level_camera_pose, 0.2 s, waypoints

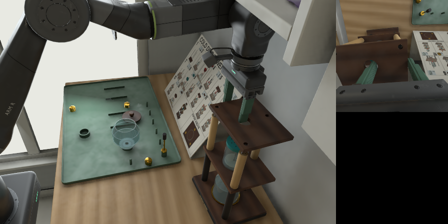R 179 424 552, 1 100 1, -32 0 95, 69. Base. Camera 734, 2 62 78, 100 -3 0
R545606388501600501468500595069 B500500500

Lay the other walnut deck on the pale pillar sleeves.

R545608388500600500468500595059
